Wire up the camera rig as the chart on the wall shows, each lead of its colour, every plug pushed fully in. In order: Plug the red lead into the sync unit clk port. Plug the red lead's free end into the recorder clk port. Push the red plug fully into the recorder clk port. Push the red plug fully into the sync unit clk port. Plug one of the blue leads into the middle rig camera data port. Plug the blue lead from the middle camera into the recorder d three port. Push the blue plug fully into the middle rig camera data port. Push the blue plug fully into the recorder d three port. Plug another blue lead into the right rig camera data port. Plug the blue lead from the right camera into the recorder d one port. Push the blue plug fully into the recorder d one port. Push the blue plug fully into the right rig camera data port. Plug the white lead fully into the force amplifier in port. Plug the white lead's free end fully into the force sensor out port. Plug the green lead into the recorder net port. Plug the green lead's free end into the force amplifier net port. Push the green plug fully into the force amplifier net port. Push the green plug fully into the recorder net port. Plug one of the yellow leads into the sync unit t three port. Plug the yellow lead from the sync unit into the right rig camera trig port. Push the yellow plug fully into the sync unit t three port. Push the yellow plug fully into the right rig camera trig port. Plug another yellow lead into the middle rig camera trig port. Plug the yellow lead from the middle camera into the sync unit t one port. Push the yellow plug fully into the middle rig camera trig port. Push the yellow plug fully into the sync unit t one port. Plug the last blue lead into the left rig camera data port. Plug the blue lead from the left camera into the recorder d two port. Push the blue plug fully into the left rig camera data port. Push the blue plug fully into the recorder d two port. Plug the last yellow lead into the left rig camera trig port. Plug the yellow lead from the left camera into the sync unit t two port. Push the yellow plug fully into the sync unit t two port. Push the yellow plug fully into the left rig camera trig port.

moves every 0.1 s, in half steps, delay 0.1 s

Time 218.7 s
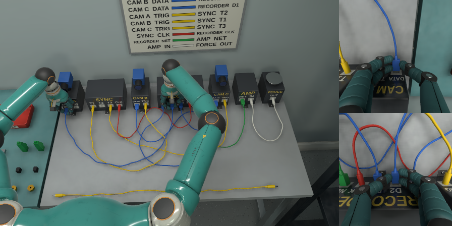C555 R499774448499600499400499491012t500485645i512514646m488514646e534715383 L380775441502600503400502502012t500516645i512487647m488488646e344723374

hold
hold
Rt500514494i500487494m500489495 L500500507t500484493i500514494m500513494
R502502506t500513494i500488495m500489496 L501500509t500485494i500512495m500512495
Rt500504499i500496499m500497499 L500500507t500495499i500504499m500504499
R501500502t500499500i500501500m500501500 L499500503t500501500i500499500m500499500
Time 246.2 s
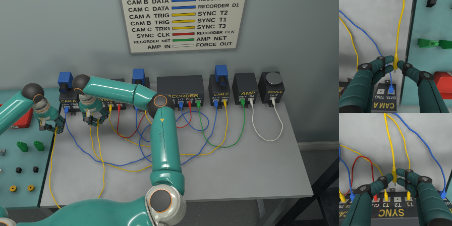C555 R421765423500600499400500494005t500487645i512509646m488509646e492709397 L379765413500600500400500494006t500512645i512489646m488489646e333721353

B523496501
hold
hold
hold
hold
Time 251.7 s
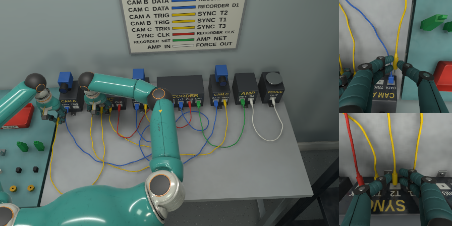C555 R419775442498599514401499488013t500484645i512515646m488515647e491714408 L378765423500600500400500494006t500511645i512489646m488488646e333721364

Rt500504500i500495500m500495500
Rt500502500i500495500m500495500
Rt500504499i500497499m500497499
Rt500512494i500492496m500492496
R501500502t500519490i500487493m500486493
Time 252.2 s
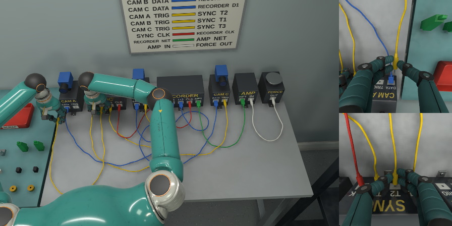C555 R419775442498599514401499488007t500487646i512510647m488511647e491714408 L378765422500600500400500494006t500511645i512489646m488488646e333721364

R501498504t500522489i500484492m500483492
R501496509
R500498512t500520490
R499498513
R501498516
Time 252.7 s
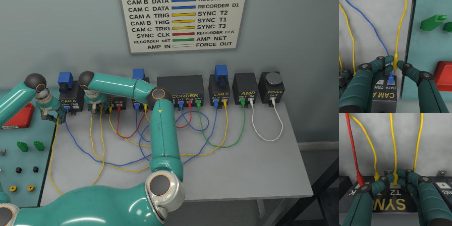C555 R419775443498599513401499488004t500489645i512510646m488510646e490715408 L378765422500600500400500494006t500511645i512489646m488488646e333721364

R500498519
R500500519
R499500517
R500498519
hold
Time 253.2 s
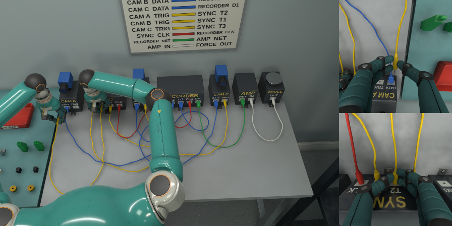C555 R419775444498599513401499488004t500489645i512510646m488510646e489715408 L378765422500600500400500494006t500511645i512489646m488488646e333721364

hold
hold
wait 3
R502500511t500517492i500486494m500486494
R502500506t500516493i500488495m500488495 Lt500491496i500509496m500507497
R501500502t500510495i500492496m500492496
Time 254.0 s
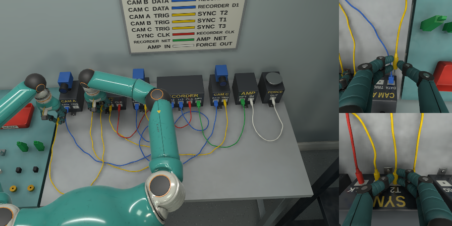C555 R419775444498599513401499488003t500489645i512510646m488510646e489715408 L378765422500600500400500494006t500511645i512489646m488488646e333721364

R501500502t500500499i500502499m500501499
R502498499t500493500i500508500m500507500
R501492497t500492501i500508501m500508500
R502478492t500492501i500507501m500507500
R502466484t500497501i500503501m500503501
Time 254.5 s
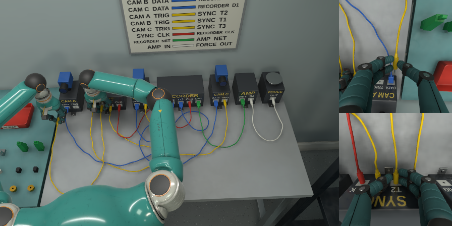C555 R420774444498599514401499488015t500484645i512515646m488515646e490714408 L378765423500600500400500494006t500511645i512489646m488488646e333721364

R505456471499502498500t500499500m500501500
R511454455497502499500e522466497 L502500503
R520466436493502500500 L514498510
R533486426490504499500 L529498519
R541500439487506499500 L544500534
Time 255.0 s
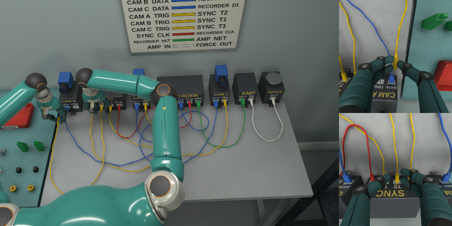C555 R422764434498599512401499490021t500480645i512519647m488518646e496708408 L379765423500600500400500494006t500511645i512489646m488488646e335721365

R547506462484506498500 L550502544503500501500
R540508488484506498500 L542518542
R529506505490504499500 L526534536
R515502509494502499500 L510538529
L500534526
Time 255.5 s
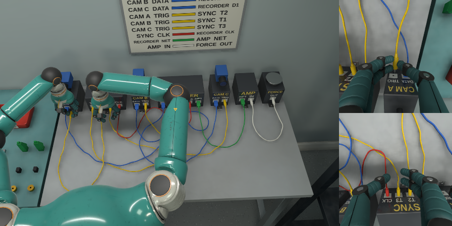C555 R433765425499600501400499495021t500480645i512519647m488518646e506709407 L390768434500600501400500494006t500511645i512489646m488488646e347722373

L498524523
L496514519
L499506513
hold
hold
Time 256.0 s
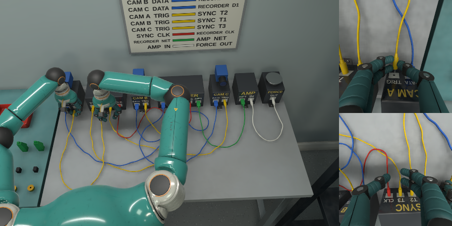C555 R433765426500600500400500495021t500480645i512519647m488518646e506709407 L389774439500600501400500494006t500511645i512489646m488488646e351725375

hold
hold
L502500503500498500500
L505500504
L503500505501498502500
L501500504
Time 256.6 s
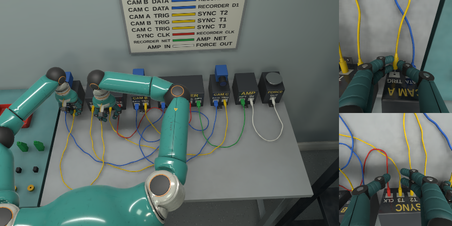C555 R433765426500600500400500495021t500480645i512519647m488518646e506709407 L390774440500600501400500493006t500511645i512489646m488488646e352725375

L501500504
L499502506
L499502506502500499500
L501502504504500499500
hold
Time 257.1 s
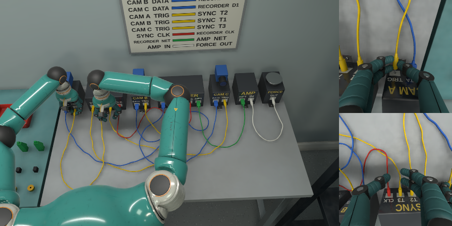C555 R433765426500600500400500495021t500480645i512519647m488518646e506709407 L390774441499600502400500493006t500511645i512489646m488488646e353724375

L501500502503500501500
L501500504503500501500
L499500506503500501500
hold
L501500502
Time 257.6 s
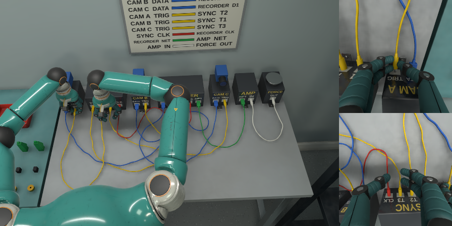C555 R433765426500600500400500495021t500480645i512519647m488518646e506709407 L390775442499600505400499492006t500512645i512489646m488489646e352725375

hold
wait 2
L501500504
L502500506t500493497i500506498m500505499
L502500503t500498499i500502499m500502499
L503500501502500499500t500501500i500499500m500499500
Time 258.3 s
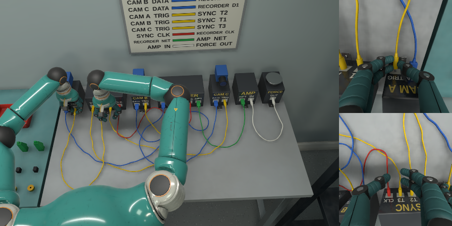C555 R433765426500600500400500495021t500480645i512519647m488518646e506709407 L390775442499600505400499492006t500512645i512489646m488489646e353725375

L502502496504504499500t500502500i500498500m500497500
L501502494506506498500t500503500i500497500m500496500
L503504493509510499500t500503500i500496500m500495500
L502504492510512501500t500503500m500497500
L500504493507510500500
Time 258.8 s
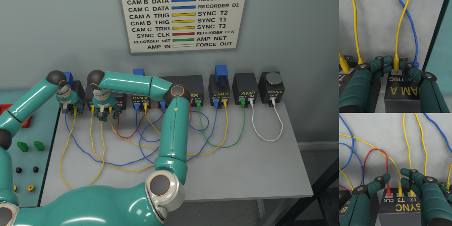C555 R433765426500600500400500495021t500480645i512519647m488518646e506709407 L390775441500599511400500498014t500516646i512485646m488485646e349726374

L499502496504504499500
Li500499500
L500500500i500499500m500499500
Lt500501500i500499500
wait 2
L499500498500502500500
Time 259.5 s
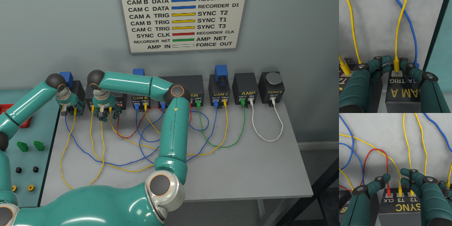C555 R433765426500600500400500495021t500480645i512519647m488518646e506709407 L390776441500599514400500501018t500518646i512483646m488483646e347727372

L501500497t500495500i500504500m500503501
Li500505500m500504501
Lt500495500m500504500
Lt500500499i500505500m500506500
Lt500501500i500505500m500506500
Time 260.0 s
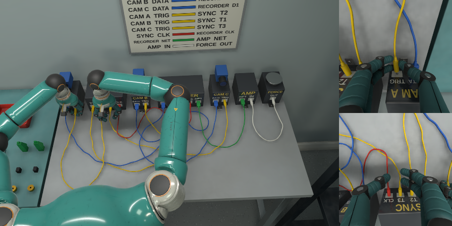C555 R433765426500600500400500495021t500480645i512519647m488518646e506709407 L390776440500599514400500502011t500515646i512487646m488487647e346727372

Li500505500m500505500
Li500505500m500506500
Lt500495499i500502499m500503499
Lt500487494i500507496m500508496
L498500504t500479490i500513493m500514493
